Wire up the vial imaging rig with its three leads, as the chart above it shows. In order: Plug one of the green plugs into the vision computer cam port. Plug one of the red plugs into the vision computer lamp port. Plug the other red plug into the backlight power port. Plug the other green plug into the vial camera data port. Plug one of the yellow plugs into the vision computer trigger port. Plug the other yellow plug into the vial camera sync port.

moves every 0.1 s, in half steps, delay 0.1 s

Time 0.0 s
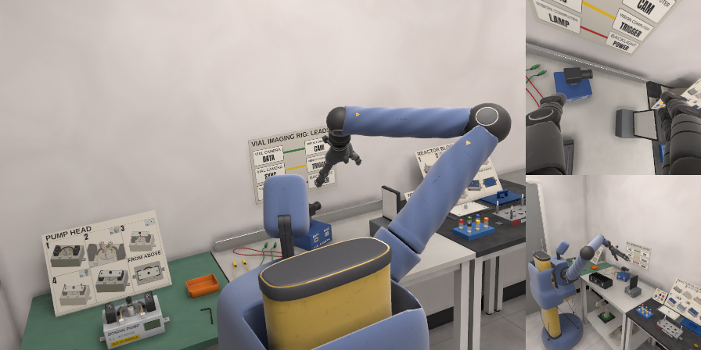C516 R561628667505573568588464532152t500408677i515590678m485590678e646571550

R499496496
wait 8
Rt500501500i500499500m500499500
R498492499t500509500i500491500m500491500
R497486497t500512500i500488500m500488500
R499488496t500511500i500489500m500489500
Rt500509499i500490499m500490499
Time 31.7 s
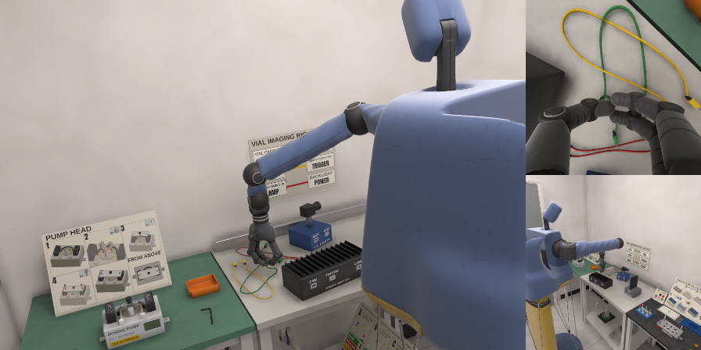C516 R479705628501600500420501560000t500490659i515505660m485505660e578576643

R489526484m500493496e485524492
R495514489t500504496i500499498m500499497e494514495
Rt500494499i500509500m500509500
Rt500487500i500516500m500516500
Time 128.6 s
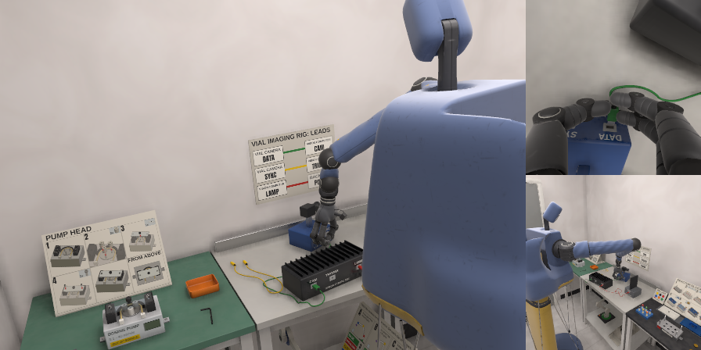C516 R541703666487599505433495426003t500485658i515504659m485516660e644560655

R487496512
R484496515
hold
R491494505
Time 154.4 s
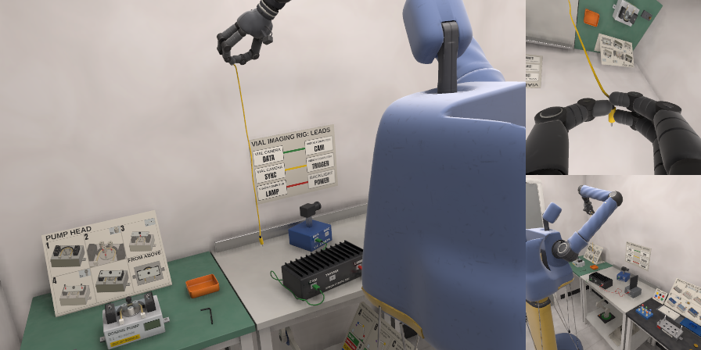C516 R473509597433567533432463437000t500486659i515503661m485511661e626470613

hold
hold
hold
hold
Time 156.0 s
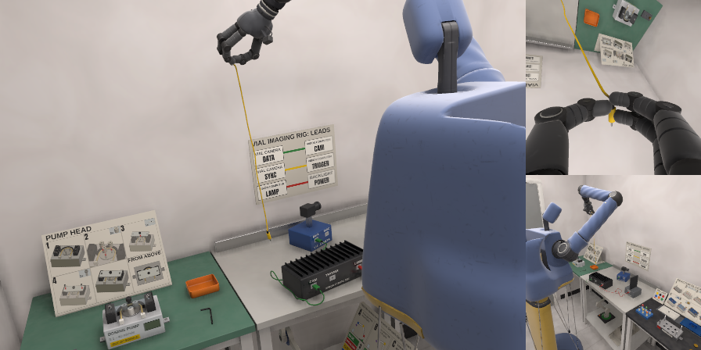C516 R473509597433567533432463437000t500486659i515503661m485511661e626470613

hold
hold
hold
hold
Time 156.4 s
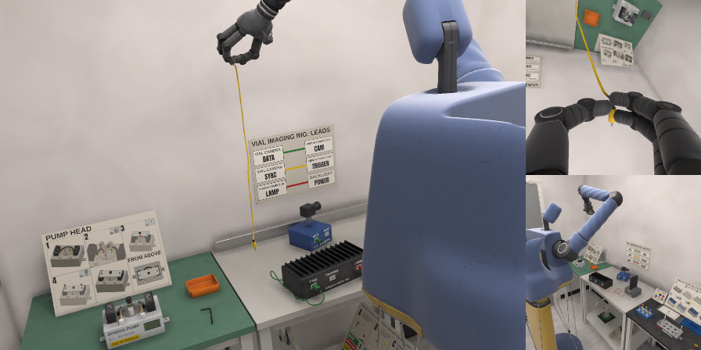C516 R473509597433567533432463437000t500486659i515503661m485511661e626470613

hold
hold
hold
hold
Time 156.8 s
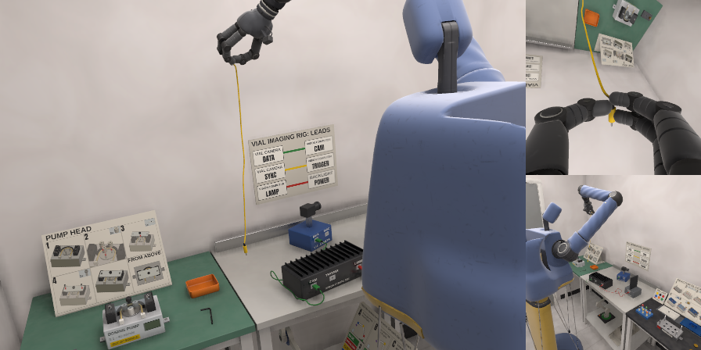C516 R473509597433567533432463437000t500486659i515503661m485511661e626470613

hold
hold
hold
hold
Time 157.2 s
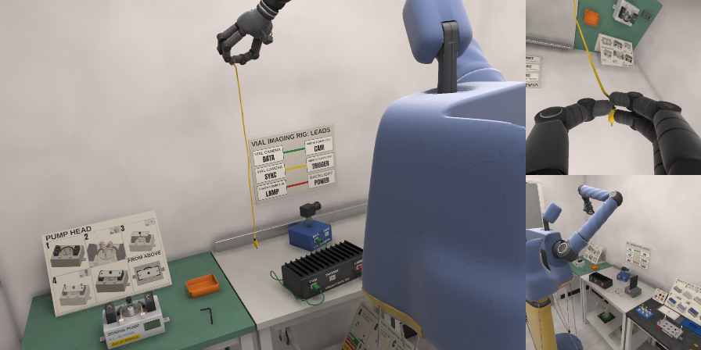C516 R473509597433567533432463437000t500486659i515503661m485511661e626470613

hold
hold
hold
hold
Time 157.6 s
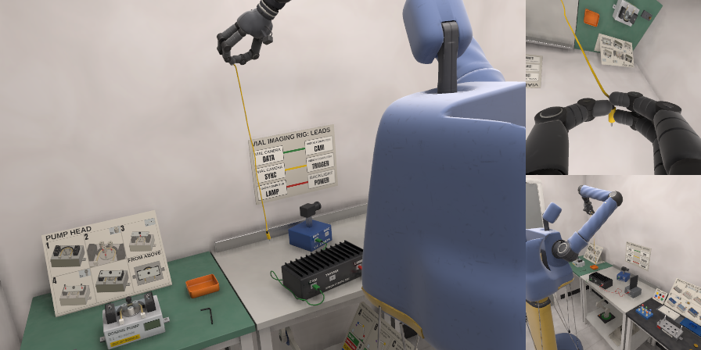C516 R473509597433567533432463437000t500486659i515503661m485511661e626470613

hold
R501498498
R504498501502502499500
R510500505e518496497
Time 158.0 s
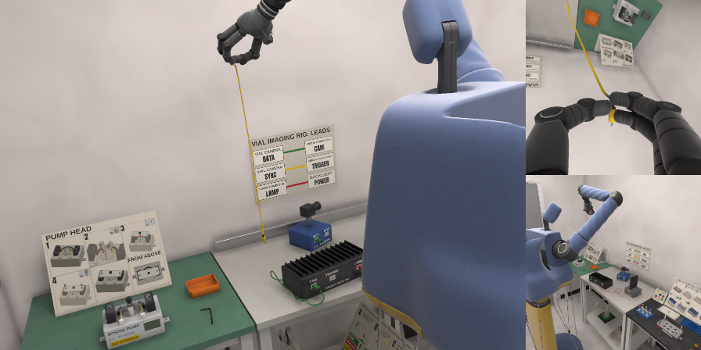C516 R474509597433567534431463437000t500486659i515503661m485511661e626470613

R517500510502502499500e529490492
R525498516504502499500e538486489
R531498522506504498500e540492493
R538502529506506498500e540504503
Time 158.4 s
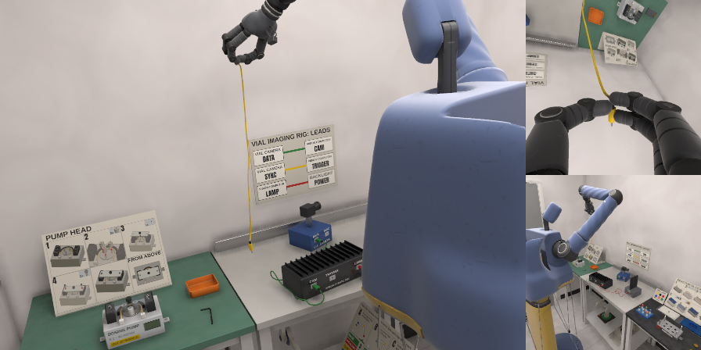C516 R479510601435566537430465438000t500486659i515503661m485511661e633467611

R544502535506506498500e543510510
R550504542508506498500e550512513
R557504546510506497500e553512512
R565504550510508497500e557516510
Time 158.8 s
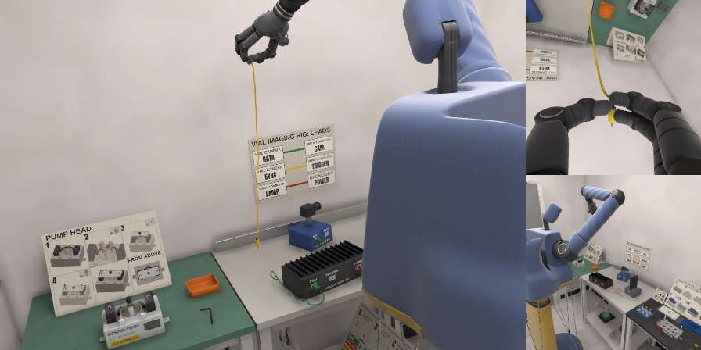C516 R489511611437565543427469439000t500486659i515503661m485511661e643468612

R571502557512510497500e569502494
R574504560512510497500e578496481
R578504561512510497500t500515490i500489492m500486492e576504490
R584508567511510495500e574520503
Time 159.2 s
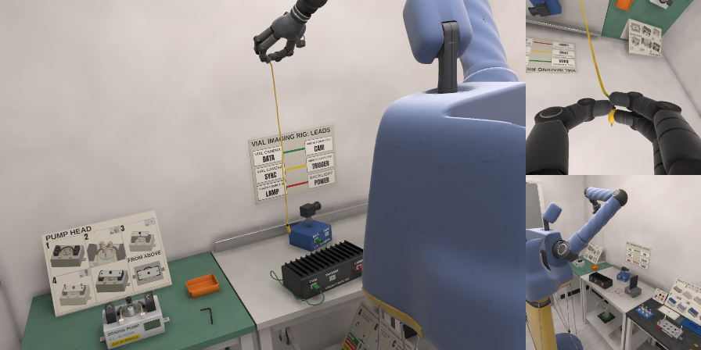C516 R508512627442562553422476442000t500486659i515503661m485511661e658469610

R588510574513512494500t500516490i500488492m500485492e572530510
R594512579513512494500e574534510
R594510579515512494500e574536510
R593508577514512492500e569536509
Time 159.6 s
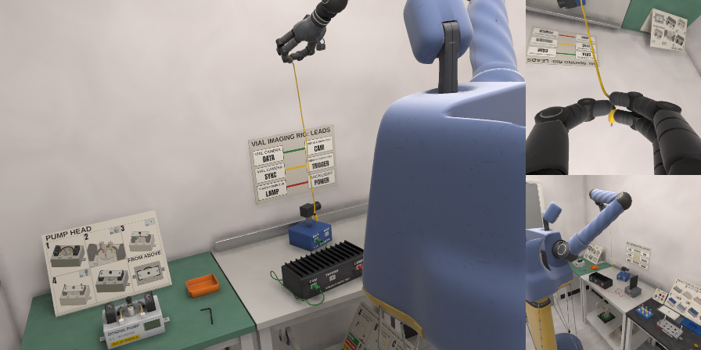C516 R525515643447559562418483446000t500486659i515503661m485512662e674475612

R593512575512514492500e567540508
R590514580512514492500e563544509
R584514582512512492500e561544509
R578516583510512493500e558526491
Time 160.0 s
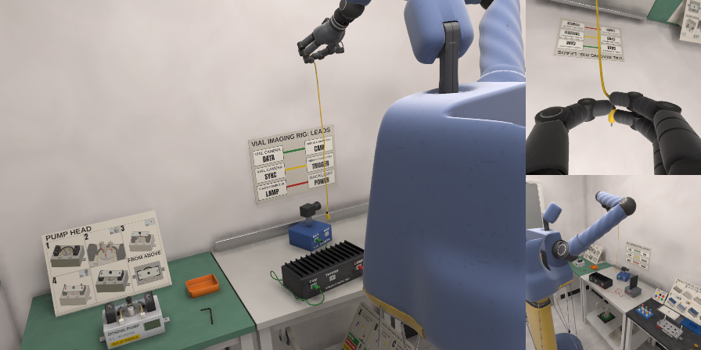C516 R547519663457555571412493452000t500486659i515503661m485512662e687483613

R575518586510512493500e555524490
R571516588510512493500e547536503
R566518591508512493500e538546516
R557522594507512494500e530546518
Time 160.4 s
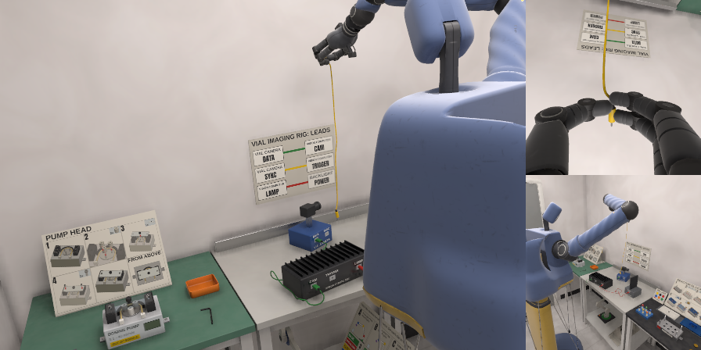C516 R561522681464553577409499458000t500486659i515503661m485512662e697489613

R551524596507510496500e524554526
R544524595507510496500e519556530
R540526595505508496500e514550527
R532530589505508496500e511542522
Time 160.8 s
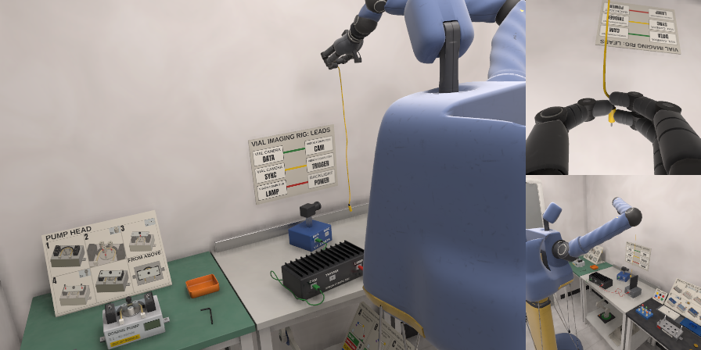C516 R571529703471552581407503464000t500486660i515503661m485512662e700499618

R526532582505508496500e506538521
R519536572504506499500e504536520
R512538561502504499500
R509540552502504499500
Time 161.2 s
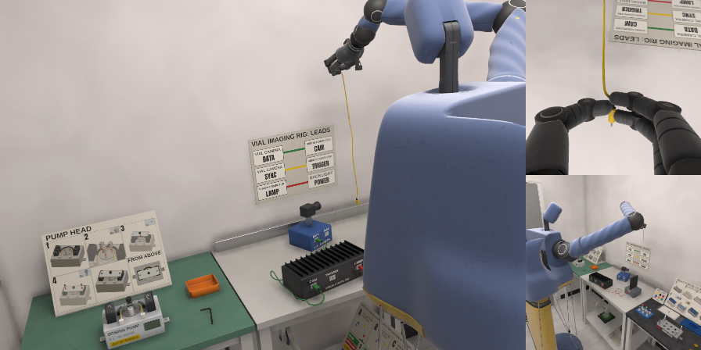C516 R576537720475551583405505468000t500486660i515503661m485512662e700504621

R508544541
R505544526498502499500
R506544513
R503540497495500497500e506518507
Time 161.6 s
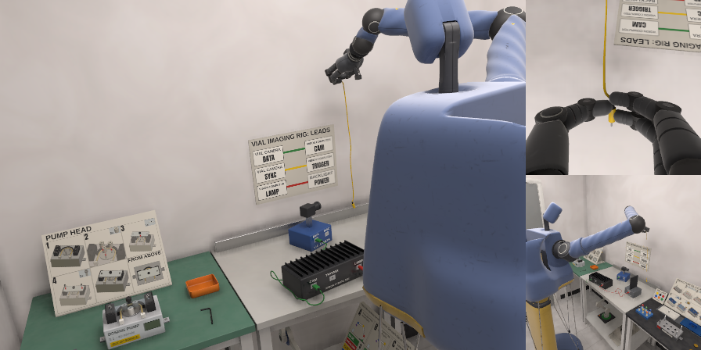C516 R578549727478553582405506470000t500486660i515503661m485511662e700509624

R505542482493500498500e509514502
R504540465491500496500e511512501
R505542453489498497500e511514501
R504542443486498496500e514510498
